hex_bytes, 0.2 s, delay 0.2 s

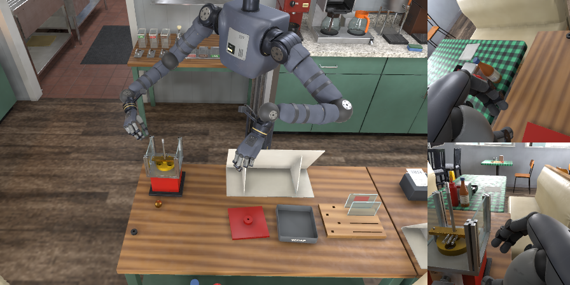R -324 1001 1220, 56 74 -37, -23 -28 -93, 41, tips 15 19 124, 24 75 125, 6 75 125, -10 40 66, -21 39 60. L 118 874 893, -4 100 3, 63 1 77, 23, tips 15 -28 124, 24 -66 125, 6 -66 125, -10 -41 66, -21 -39 60. Base. Camera 2000, 1 65 76, 100 -1 0

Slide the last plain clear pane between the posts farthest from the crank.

80080080080080080092C80080080080080080080080080080080080080080080060894282282282B741C42800800800800800800800800800800800800800800800800800800
